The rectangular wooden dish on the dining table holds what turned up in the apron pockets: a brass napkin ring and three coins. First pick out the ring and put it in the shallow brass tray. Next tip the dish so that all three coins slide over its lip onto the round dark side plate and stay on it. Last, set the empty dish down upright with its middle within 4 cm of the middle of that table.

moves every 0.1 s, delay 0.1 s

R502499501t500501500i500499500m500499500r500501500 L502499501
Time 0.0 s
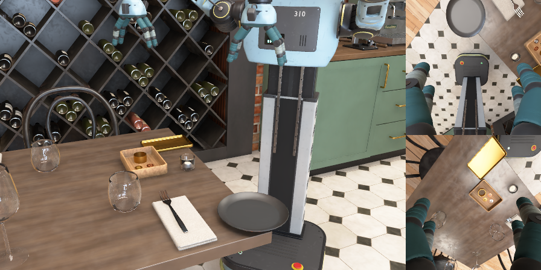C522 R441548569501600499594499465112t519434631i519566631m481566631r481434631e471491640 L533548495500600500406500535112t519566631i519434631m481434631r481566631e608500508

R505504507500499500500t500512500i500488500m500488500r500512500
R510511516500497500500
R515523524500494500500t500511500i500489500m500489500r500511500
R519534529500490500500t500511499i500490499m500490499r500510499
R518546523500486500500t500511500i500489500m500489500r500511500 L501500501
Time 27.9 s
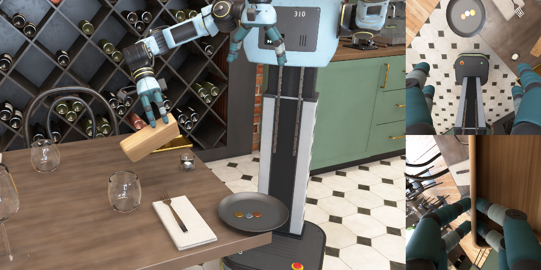C522 R464596502532581451489555583000t519492630i519507630m481507630r481492630e454555606 L533548495500600500406500535112t519566631i519434631m481434631r481566631e608500508

R477514506508485517500
R477514505508485517500
R478515505508485516500
R478516504507484516500
R478517504507484516500
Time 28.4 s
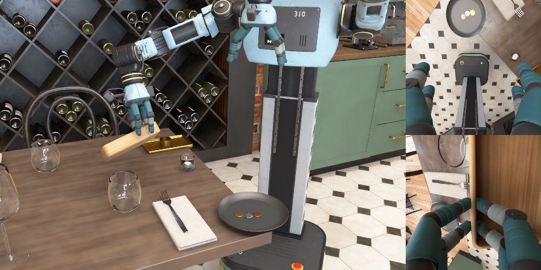C522 R454603504522592466460540582000t519492630i519507631m481507630r481492630e454555599 L533548495500600500406500535112t519566631i519434631m481434631r481566631e608500508

R478518503506484516500
R479518501505483516500
R480519500505483516500
R481521500504483517500
R482522500504483517500
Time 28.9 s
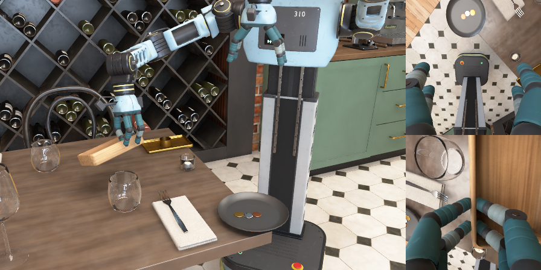C522 R443612505507597479432520571000t519492630i519507631m481507630r481492630e456556592 L533548495500600500406500535112t519566631i519434631m481434631r481566631e608500508

R483523499503483516500
R484523499503483515500
R485525499502485513500
R486527500501488511500t499523487i500460465r500535475
R487531500500492507500
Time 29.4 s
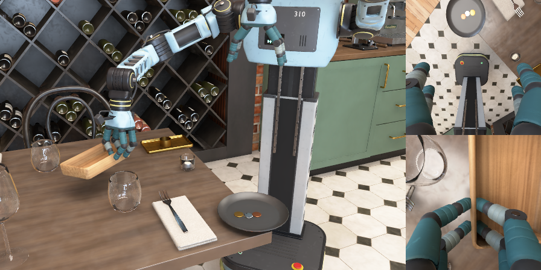C522 R434625505489598483413499550000t519492630i519507630m481507630r481492630e458558588 L533548495500600500406500535112t519566631i519434631m481434631r481566631e608500508

R488533500
R492531500
R495527500
R498521500
R500515500
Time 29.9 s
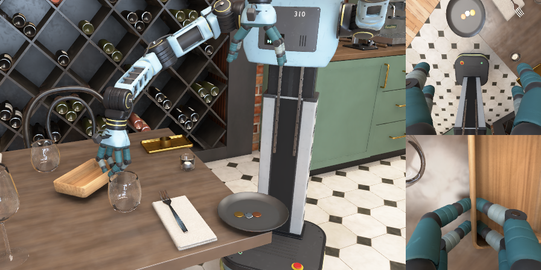C522 R429637504488598483411497546000t518492630i519507630m481507630r481492630e462562583 L533548495500600500406500535112t519566631i519434631m481434631r481566631e608500508

R501508501
hold
R501501501
hold
hold
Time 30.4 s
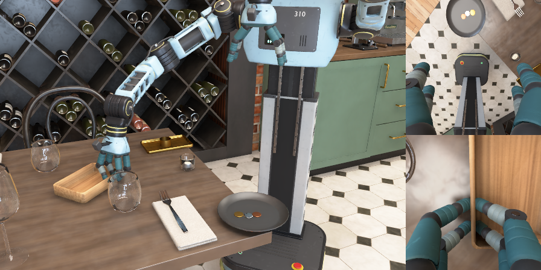C522 R429641504487598482411496546000t518492630i519507630m481507630r481492630e463563583 L533548495500600500406500535112t519566631i519434631m481434631r481566631e608500508

Rt500518491i500468476m500470479r500528483
Rt500506498i500488494m500489495r500510496
Rt500499500i500501500m500501500r500499500
Rt500497500i500503500m500503500r500497500
Rt500495500i500505500m500505500r500495500
Rt500487500i500515500m500515500r500486500
R502499501500500501500r500488500
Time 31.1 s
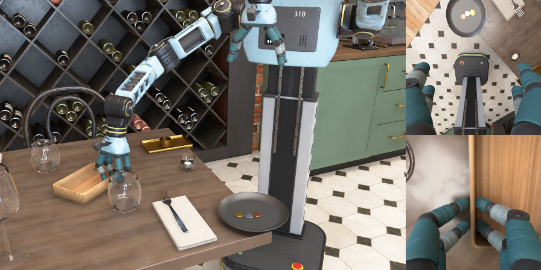C522 R429641504487598482412497547013t519485631i519514631m481514631r481485631e463563583 L533548495500600500406500535112t519566631i519434631m481434631r481566631e608500508

Rt500492500i500510500m500510500r500492500
Rt500498500
Ri500501500m500501500
hold
R501498501
R501496501
R501490501
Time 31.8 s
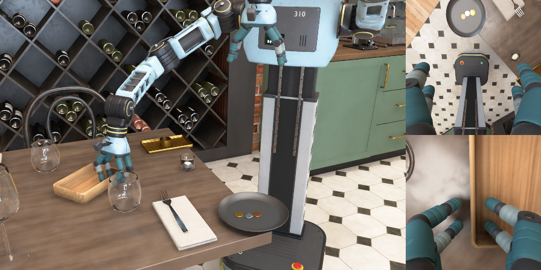C522 R429641504486597482412496547030t519477631i519523631m481523631r481477631e463563583 L533548495500600500406500535112t519566631i519434631m481434631r481566631e608500508

R502483501
R503473503
R504464506
R508457512
R511454518
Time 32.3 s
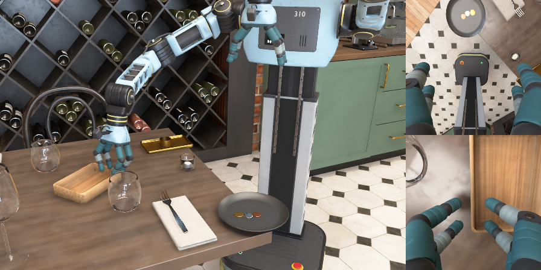C522 R430628506486597482412496547030t519477631i519523631m481523631r481477631e458559589 L533548495500600500406500535112t519566631i519434631m481434631r481566631e608500508

R513456523
R514461526
R514467526
R514472524
R512477520
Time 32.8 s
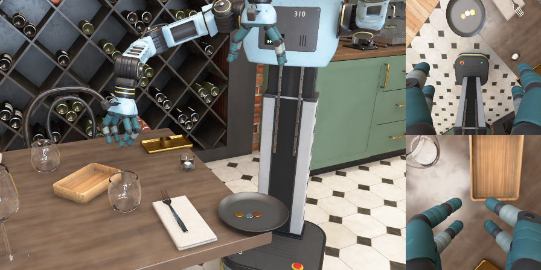C522 R436611518485597482412495547030t519477631i519523631m481523631r481477631e452551603 L533548495500600500406500535112t519566631i519434631m481434631r481566631e608500508

R509481515
R506488509
hold
hold
hold
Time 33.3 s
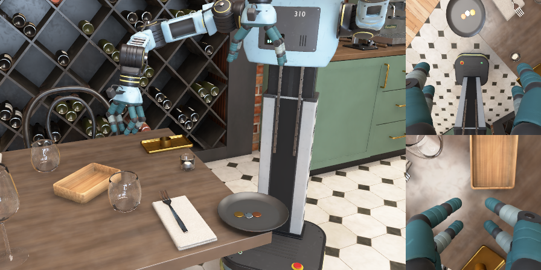C522 R438607520486597482412496547030t519477631i519523631m481523631r481477631e451548607 L533548495500600500406500535112t519566631i519434631m481434631r481566631e608500508

hold
hold
hold
hold
hold
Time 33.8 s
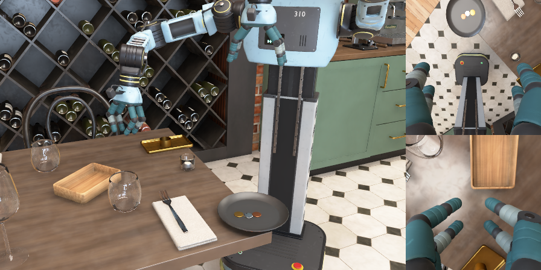C522 R438607520486597482412496547030t519477631i519523631m481523631r481477631e451548607 L533548495500600500406500535112t519566631i519434631m481434631r481566631e608500508

hold
hold
hold
hold
hold
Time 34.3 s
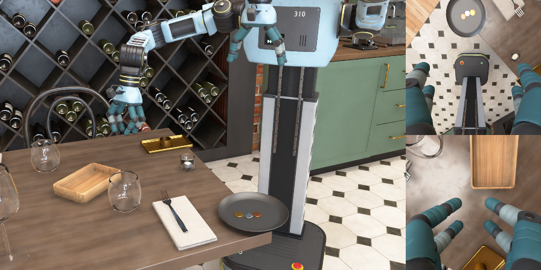C522 R438607520486597482412496547030t519477631i519523631m481523631r481477631e451548607 L533548495500600500406500535112t519566631i519434631m481434631r481566631e608500508

done
